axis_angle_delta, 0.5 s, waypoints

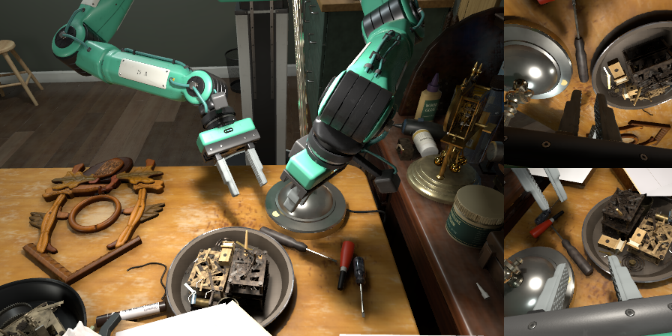R 663 -19 850, 68 40 -62, 52 -86 0, 49. L 736 68 877, -17 -31 -94, 73 -67 9, 17. Camera 1172 27 1293, -78 -6 -62, -4 100 -4

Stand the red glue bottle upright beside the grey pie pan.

right position: 0.0 0.0 0.0
left position: 3.2 5.0 -4.9; rotation: 0.19 -0.43 -0.88 32.3; gripper: 2.0
